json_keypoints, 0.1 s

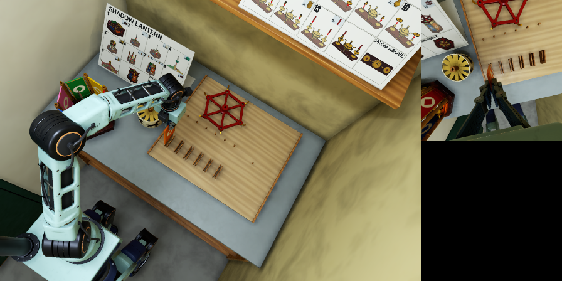R 535 -9 202, -1 0 -100, 1 -100 0, 4. Base. Camera 156 -275 1321, 34 9 -93, 53 -84 12
{"arm": {"points": [535.7, -8.7, 321.7, 534.4, 3.2, 201.7, 534.6, -20.6, 201.7]}, "base": [0.0, 0.0, 0.000]}

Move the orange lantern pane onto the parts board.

{"arm": {"points": [534.7, -8.0, 297.3, 534.0, 1.7, 177.3, 534.2, -18.3, 177.3]}, "base": [0.0, -0.1, 0.000]}
